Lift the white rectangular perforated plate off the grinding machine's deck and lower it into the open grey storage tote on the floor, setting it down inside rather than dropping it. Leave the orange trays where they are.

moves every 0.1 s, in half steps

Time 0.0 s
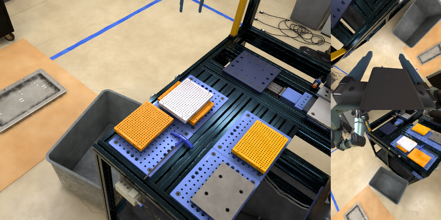C551 R545716575500600500400500491080e479689570

hold
R500508490498498504500
R501520477496496508495
R503538459492492513500e513498498
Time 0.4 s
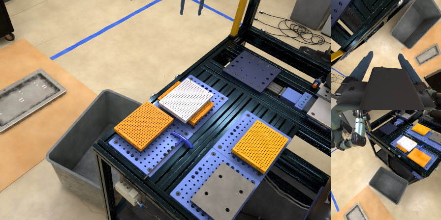C551 R545719573497600498401497490075e480689569

R502552440488486521497e522498497
R504558429484484526500e533502492
R506558425482484527497e540504491
R507554427481484528500e543504492
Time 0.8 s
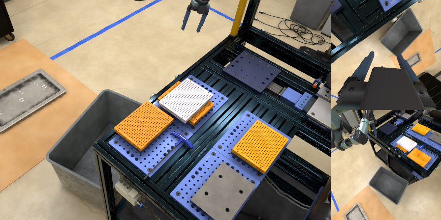C551 R546733556477596485406474479069e487690568

R507550429481484528496e546506492
R506546432482482527500
R508540434482482527497
R509532435481482528500
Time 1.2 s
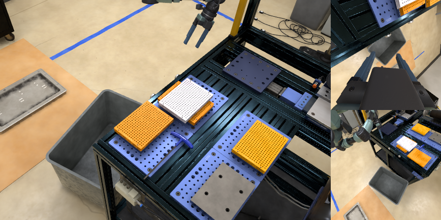C551 R548742541460586468417451473062e497692566

R511528439481482528496
R512524440482484527500
R513522442482484527497e548510503
R513520445481482528500e545508505
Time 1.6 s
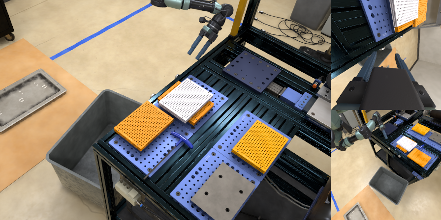C551 R551748528447570452434431471055e508695566

R512514448481482528496e542512505
R513510449482482527500e542514505
R513506449482482527497
R513502449483482529500
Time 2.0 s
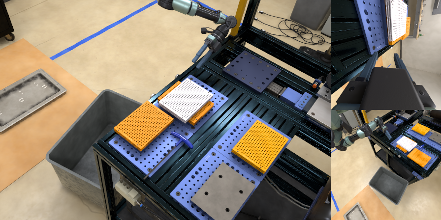C551 R553750517442550436455415475048e517698567

R514498454483482529496
R515496455482482527500
R514496456482482527497
R515496458482484527500
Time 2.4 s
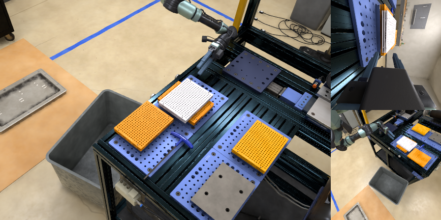C551 R556749507442528423478404482041e524702569

R516494460484484526500
R513492466488486521500e519508506
R510494479491490516500
R508494490494494509500
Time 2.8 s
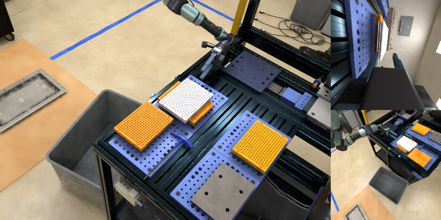C551 R559748501446513417493401489041e528704570

R502500496497498502503
R499500498500500500500
R498500501500500500497
hold
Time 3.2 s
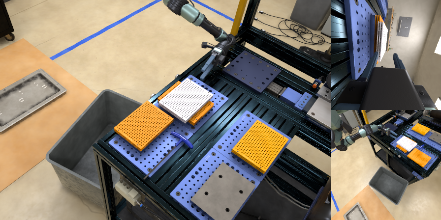C551 R559748500447511416494401490040e529705570

hold
R499502498
R495516489
R488530479
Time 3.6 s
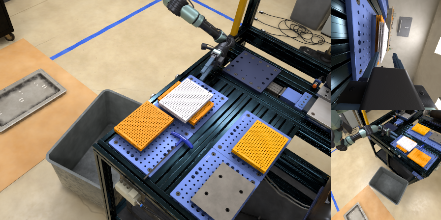C551 R558750499447511416494401490040e528706570

R483536468
R481534462
R479520463
R479508466
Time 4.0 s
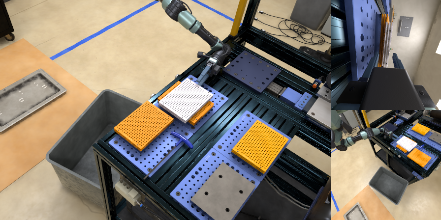C551 R554756491447511416494401490040e527711568

R479502470502500499500e482508491
R483500475e486512490
R491498484
hold
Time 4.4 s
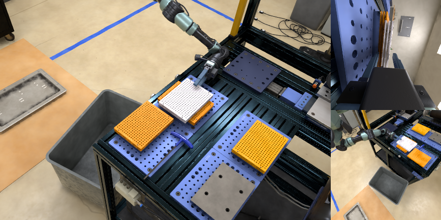C551 R551756486446512416493401490040e524713567

hold
R501500502500500500460
hold
hold
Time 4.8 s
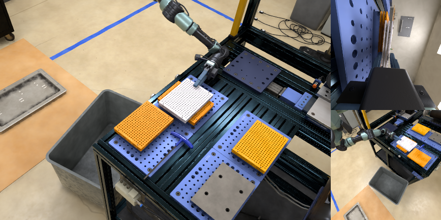C551 R551756486446512416493401490023e524713567

hold
hold
hold
R500490500
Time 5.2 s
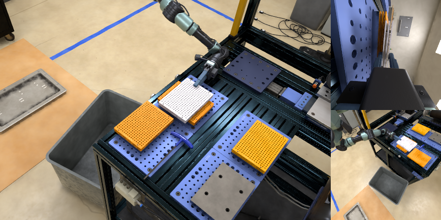C551 R551755486446510416494401491020e524713567

R500474500
R500458500
R500448500
R499446498
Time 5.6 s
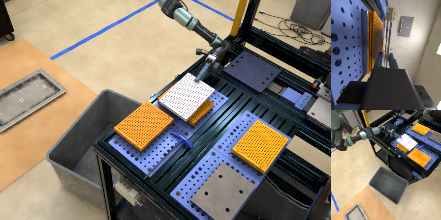C551 R551746486447513416493401489018e522708567

R497460500
R499478498
hold
R500496500497500502500
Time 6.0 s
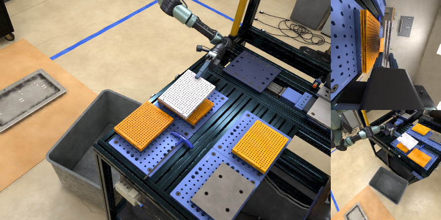C551 R551742486446513417493401489018e521705567

hold
R498498501497500502500
R483496504497502500500e491486501
R462494509499504496500
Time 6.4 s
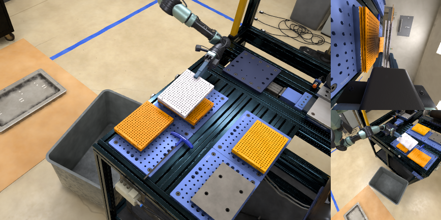C551 R549742487446513417492401489018e520703567

R436488513501508492500
R418484518503512491500
R406482522505514489500e427456500
R400484524506514488500
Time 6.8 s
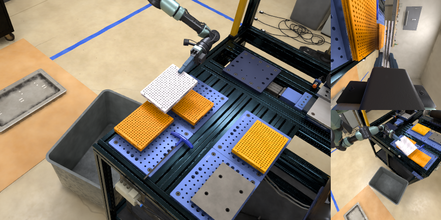C551 R530739491441522422482403485018e506695566

R400486524506514488500e410476504
R400488521505514489500
R401488518504514488500
R402488520505514487500e414486521
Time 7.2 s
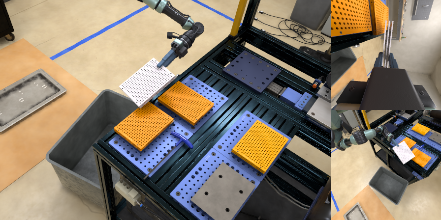C551 R508737495437533430470406482018e486689568

R398488522506514488500e408500522
R397494523505514489500e407514524
R397504523505514489500e415514528
R401514523506514488500e422516532
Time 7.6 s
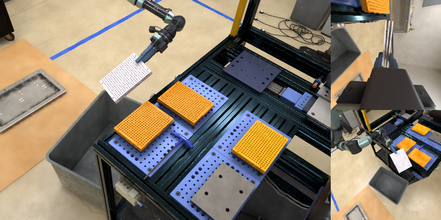C551 R485737500434544439459411480018e465691574

R406530522506514488500
R410544521505514489500
R420558522504512492500
R432572521504510492500
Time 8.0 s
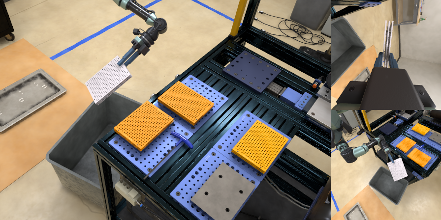C551 R466748505433553448449416480018e450696581

R445584516504510492500e468538513
R455590512504510492500e477540506
R458592510504508495500e481546504
R457590508504508495500e480546507
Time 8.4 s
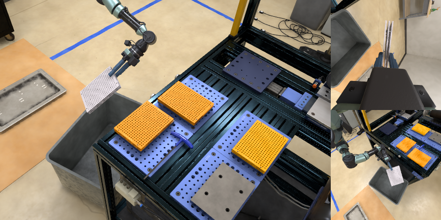C551 R456766507433558454444420481018e444706583

R456590511503508493500
R458592513503508493500
R459592511504506492500
R456590511503508493500
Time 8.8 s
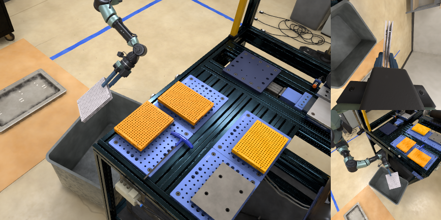C551 R445790509435565460437425482018e440718585

R458592513504508495500
R458592513504508495500
R458592513503508493500
R459594514503506493500e500548510
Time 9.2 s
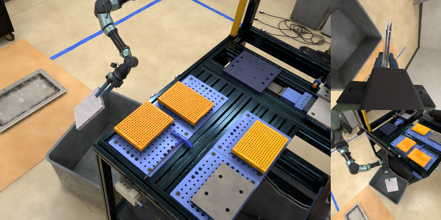C551 R435811512436569466431429484018e438730588

R460592513503506493500e503542508
R459586511503508493500
R461580510504508495500
R462572509504506495500
